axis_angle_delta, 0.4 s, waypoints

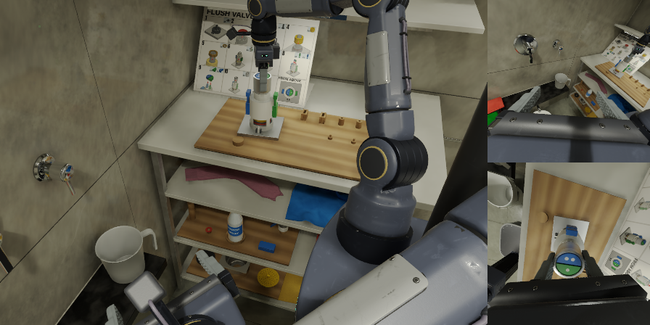R 443 -482 172, 0 0 -100, 39 -92 0, 51. L 310 285 294, 68 -59 -44, -59 -79 17, 110. Base. Camera 116 498 707, 29 -72 -63, -93 -36 -1

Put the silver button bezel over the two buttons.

right position: 0.0 0.0 -0.1; rotation: 0.08 0.24 -0.97 0.2; gripper: 6.6
left position: 0.0 0.0 0.0
base: 0.0 0.0 0.0
